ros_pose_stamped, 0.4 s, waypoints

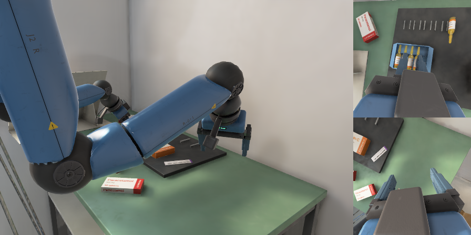R 527 -209 145, 44 31 -84, 57 -82 0, 94. L 571 367 52, 60 20 -77, -2 -97 -26, 25. Base. Camera 27 -622 405, 61 74 -28, 77 -63 2
right_pose: {position: {x: 0.5275, y: -0.2091, z: 0.1452}, orientation: {x: -0.914, y: -0.289, z: -0.270, w: 0.087}}
right_gripper: {position: 0.0940}
left_pose: {position: {x: 0.5712, y: 0.3665, z: 0.0520}, orientation: {x: -0.940, y: 0.051, z: -0.315, w: 0.121}}
left_gripper: {position: 0.0253}
base: {forward: 0.0000, left: 0.0000, turn_left: 0.000}

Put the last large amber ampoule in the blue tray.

right_pose: {position: {x: 0.5279, y: -0.2088, z: 0.1461}, orientation: {x: -0.914, y: -0.289, z: -0.270, w: 0.087}}
left_pose: {position: {x: 0.5867, y: 0.3539, z: 0.0720}, orientation: {x: -0.941, y: 0.049, z: -0.314, w: 0.115}}
base: {forward: -0.0001, left: -0.0004, turn_left: 0.000}
